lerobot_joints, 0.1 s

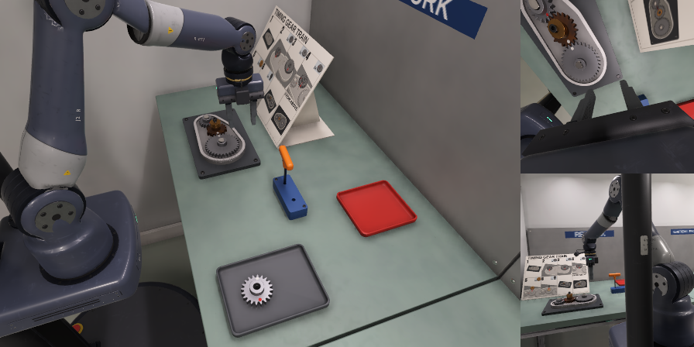R joints -24 34 78 0 68 -59, 498 193 136, 0 -1 -100, 99 -12 0, 48. Torso joints 491. Base. Camera 309 -532 664, 22 68 -69, 95 -33 -2
{"j1.pos": -23.9, "j2.pos": 34.0, "j3.pos": 78.4, "j4.pos": -0.4, "j5.pos": 67.6, "j6.pos": -59.2, "grip.pos": 44, "t1.pos": 491.3, "forward.pos": 0.0, "left.pos": 0.0, "turn_left.pos": 0.0}

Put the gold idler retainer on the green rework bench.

{"j1.pos": -29.0, "j2.pos": 34.9, "j3.pos": 78.3, "j4.pos": -0.2, "j5.pos": 66.7, "j6.pos": -54.3, "grip.pos": 44, "t1.pos": 491.3, "forward.pos": 0.1, "left.pos": 0.2, "turn_left.pos": 0.0}
